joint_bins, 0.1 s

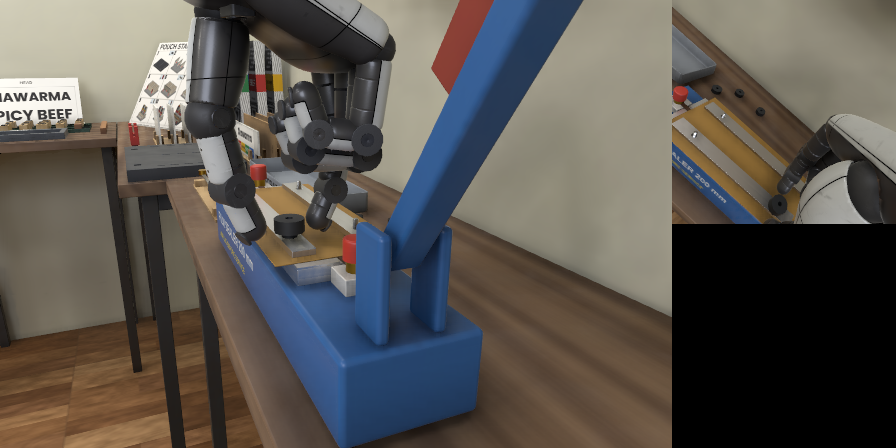R joints 32 -10 106 9 68 -69, 515 -165 101, -1 1 -100, 99 15 -1, 18, tips 21 39 177, 22 94 178, 9 62 105, -14 58 94, -30 56 84. Torso joints 203. Base. Camera 411 -507 205, 37 88 -31, 92 -39 0

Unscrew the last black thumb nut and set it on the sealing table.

122 124 132 113 118 165 34 128 128 128 128 128 128 128 128 128 128 128 128 128 128 128 128 128 128 128
